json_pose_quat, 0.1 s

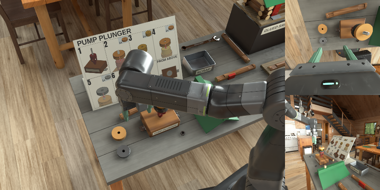R 458 227 197, 0 0 -100, -16 -99 0, 71. Base. Camera 42 487 952, 50 -33 -80, -55 -83 1
{"arm": {"position": [0.458, 0.227, 0.197], "rotation": [0.001, -0.997, 0.081, -0.001], "gripper": 0.071}, "base": [0.000, 0.000, 0.000]}

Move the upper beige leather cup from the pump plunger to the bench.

{"arm": {"position": [0.467, 0.175, 0.206], "rotation": [-0.001, -0.997, 0.081, -0.001]}}
